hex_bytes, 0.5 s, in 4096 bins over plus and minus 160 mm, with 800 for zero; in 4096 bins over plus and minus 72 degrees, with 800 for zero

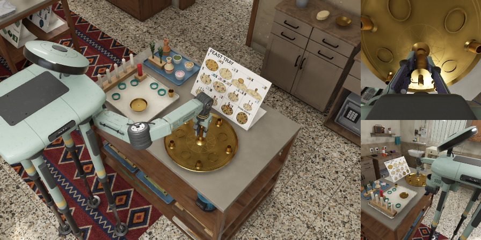R 119 1499 1133, 0 100 0, 86 0 -51, 25. Base. Camera 2377, 0 78 63, 100 -1 0

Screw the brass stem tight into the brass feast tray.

8047FD8018088077E9AB3800800800
